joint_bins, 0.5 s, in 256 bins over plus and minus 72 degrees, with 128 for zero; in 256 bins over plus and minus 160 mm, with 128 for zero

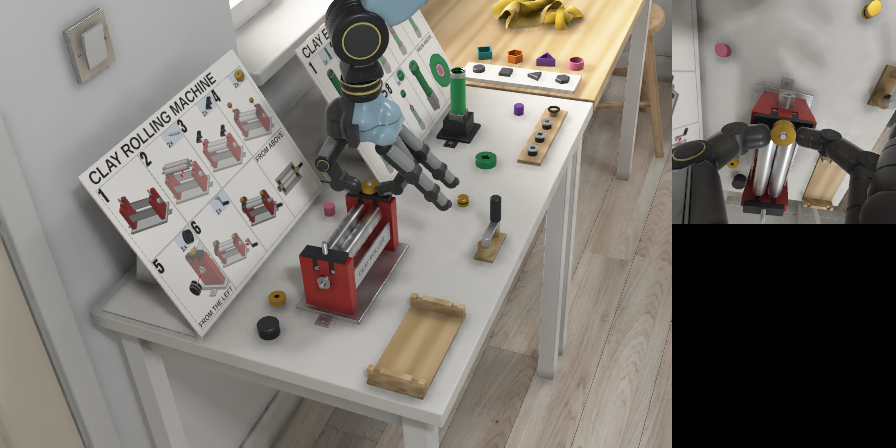R joints 45 54 38 92 -42 48 -154, 744 -254 118, 0 0 -100, -96 28 -1, 24, tips 0 -26 158, 30 125 157, 0 22 160, -30 125 157. Torso joints 530. Base. Camera 706 915 917, 7 -80 -59, -100 -1 -9

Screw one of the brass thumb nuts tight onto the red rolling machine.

125 126 122 128 134 126 149 8 128 138 123 128 118 137 128 113 121 128 118 136 128 128 128 128
